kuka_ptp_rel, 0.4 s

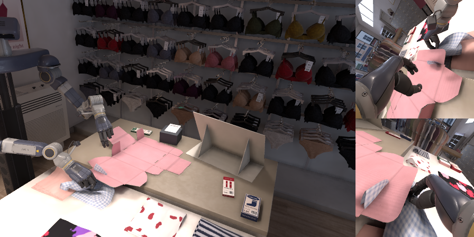R joints 25 57 -72 57 36 -37 43, 705 -107 13, 18 27 -95, 98 -3 18, 0, tips 16 37 125, 26 52 125, 8 51 126, -10 43 56, -22 42 51. L joints 19 47 -41 83 34 -69 -15, 630 77 128, 27 2 -96, -74 64 -19, 37, tips 15 -21 125, 23 -72 125, 6 -72 126, -10 -40 66, -22 -39 60. Torso joints 610. Base. Camera 1460 -783 820, -40 82 -41, 88 46 7

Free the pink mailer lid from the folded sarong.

L: PTP_REL {A1 -2.44, A2 0.42, A3 -2.79, A4 -9.45, A5 16.34, A6 10.53, A7 -30.03}
L: GRIP(36.7)
